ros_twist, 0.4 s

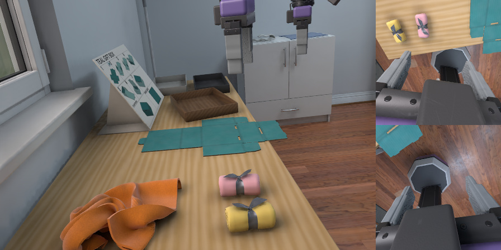R 393 -171 1014, -1 0 -100, 0 -100 0, 94. L 499 244 1053, -1 0 -100, 0 -100 0, 94. Base. Camera 363 884 1172, 36 -86 -35, -93 -35 -11

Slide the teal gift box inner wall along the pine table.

right_twist: {linear: {x: 0.000, y: 0.000, z: 0.000}, angular: {x: 0.00, y: 0.00, z: 0.00}}
right_gripper: {position: 0.094}
left_twist: {linear: {x: 0.000, y: 0.000, z: 0.000}, angular: {x: 0.00, y: 0.00, z: 0.00}}
left_gripper: {position: 0.094}
cmd_vel: {linear: {x: -0.003, y: 0.000}, angular: {z: 0.000}}
